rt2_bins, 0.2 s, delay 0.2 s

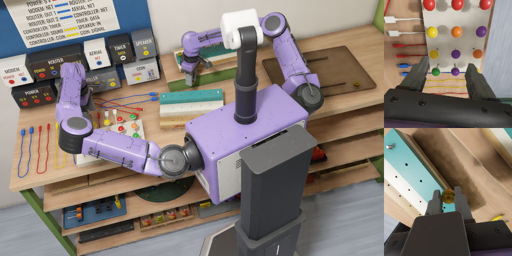R 574 -57 127, 10 8 -99, 61 -79 0, 24. L 561 400 170, 0 0 -100, -90 44 0, 66. Base. Camera -591 426 1159, 64 -25 -73, -46 -89 -9

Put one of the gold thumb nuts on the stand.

0 135 159 126 129 128 122 216 128 128 128 128 128 128 76 128 128 128
